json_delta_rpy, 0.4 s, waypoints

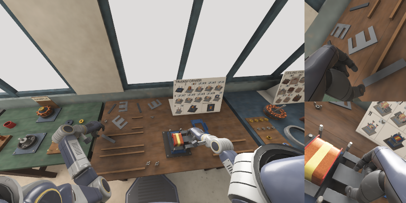R 339 -282 860, 1 19 -98, 100 2 1, 20, tips 15 24 124, 16 71 125, 6 45 62, -10 43 56, -22 41 51. L 439 315 870, 0 0 -100, -85 52 0, 18, tips 15 -24 124, 15 -70 126, 6 -43 74, -10 -40 66, -21 -40 59. Base. Camera 109 -9 1542, 65 -7 -76, -10 -99 0

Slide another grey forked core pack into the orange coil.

{"right": {"position": {"x": -1.1, "y": 10.2, "z": 0.3}, "rotation": {"roll": 0.0, "pitch": -0.1, "yaw": -0.4}, "grip": 0.04, "thumb": {"thumb_x": 1.3, "thumb_y": 15.9, "thumb_z": -3.9}, "index": {"index_x": 1.7, "index_y": -15.4, "index_z": -3.8}, "middle": {"middle_x": 0.0, "middle_y": 0.0, "middle_z": -0.1}, "ring": {"ring_x": 0.5, "ring_y": -1.2, "ring_z": 0.1}, "little": {"little_x": 0.5, "little_y": 0.0, "little_z": -0.1}}, "left": {"position": {"x": 0.1, "y": -0.3, "z": 0.5}, "grip": 0.18, "thumb": {"thumb_x": -0.3, "thumb_y": -0.2, "thumb_z": 0.3}, "index": {"index_x": -0.2, "index_y": 0.1, "index_z": 0.0}, "middle": {"middle_x": -0.2, "middle_y": -0.1, "middle_z": -0.4}, "ring": {"ring_x": -0.1, "ring_y": 0.4, "ring_z": -0.5}, "little": {"little_x": -0.6, "little_y": 0.0, "little_z": 0.2}}, "base": {"forward": 0.0, "left": 0.4, "turn_left": 0.0}}
